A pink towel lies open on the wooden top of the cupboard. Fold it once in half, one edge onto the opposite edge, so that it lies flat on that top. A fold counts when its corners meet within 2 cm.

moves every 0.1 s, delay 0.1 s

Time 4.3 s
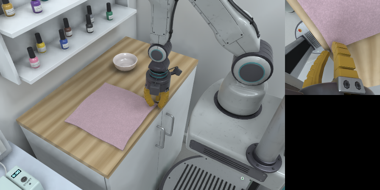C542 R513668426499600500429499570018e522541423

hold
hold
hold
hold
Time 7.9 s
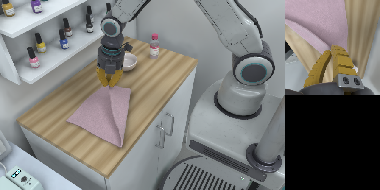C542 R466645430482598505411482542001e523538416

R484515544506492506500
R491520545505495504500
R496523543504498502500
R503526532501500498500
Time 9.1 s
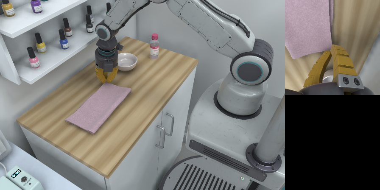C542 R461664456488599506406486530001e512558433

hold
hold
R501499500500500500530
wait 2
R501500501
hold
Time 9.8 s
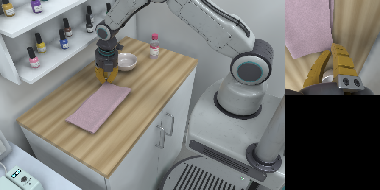C542 R461664456488599506406486530012e512557433

hold
hold
hold
hold
R504492498
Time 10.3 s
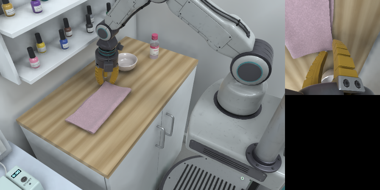C542 R461664456488599506406486530031e512557433

R510482494
R516470490
R521463488
R523461486
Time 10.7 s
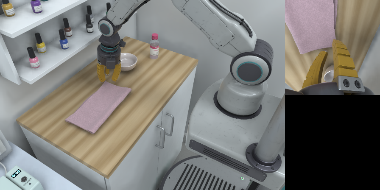C542 R465657454487599506406486530031e516551430

R523464486
R521469488
R518475490
R511485494
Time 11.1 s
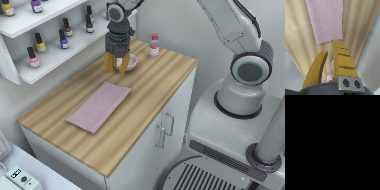C542 R474641448487599506406486530031e527537425

R504494498
hold
hold
hold
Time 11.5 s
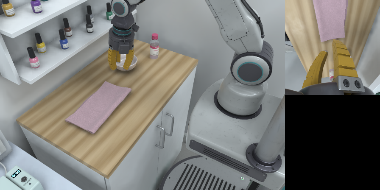C542 R477637446487599506406486530031e531534423

hold
hold
hold
hold
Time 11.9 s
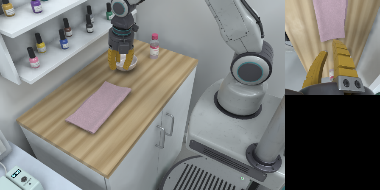C542 R477638447487599506406486530031e531534423

hold
hold
hold
hold
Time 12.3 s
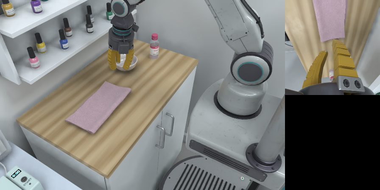C542 R477638447487599506406486530031e531534423

done
